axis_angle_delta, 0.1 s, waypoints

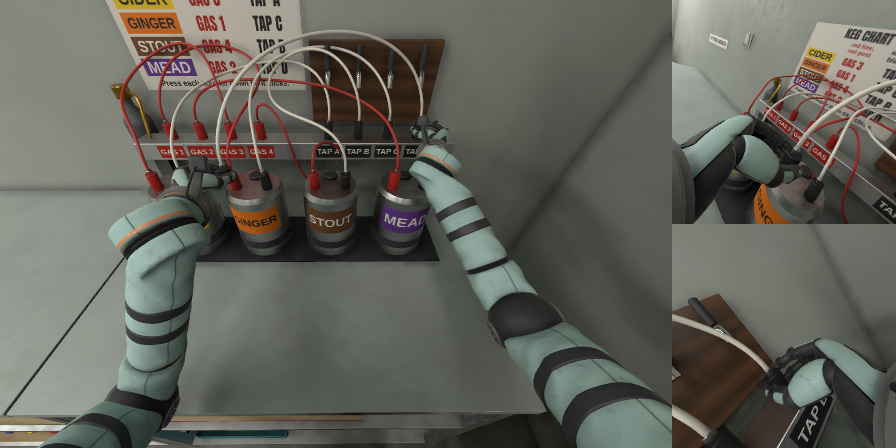R 802 -206 272, 91 39 -13, 39 -92 1, 15, tips 17 26 104, 25 53 105, 4 54 105. L 574 202 291, 85 -41 -32, -44 -90 -2, 17, tips 13 -24 105, 18 -54 105, 4 -54 105. Base. Head 0 32. Camera 193 1 535, 72 0 -70, 0 -100 0

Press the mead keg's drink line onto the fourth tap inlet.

right position: 0.0 0.0 -0.8; rotation: -0.17 0.96 -0.21 0.5; gripper: 0.1; thumb: -0.1 3.0 -1.5; index: -0.8 -2.1 -0.9; middle: 0.0 -1.1 -0.5
left position: 0.1 0.0 -0.1; gripper: 0.3; thumb: 0.1 -1.4 -0.4; index: 0.0 0.7 -0.2; middle: 0.0 0.4 -0.2
base: 0.0 -0.1 0.0
head: -0.1 0.0
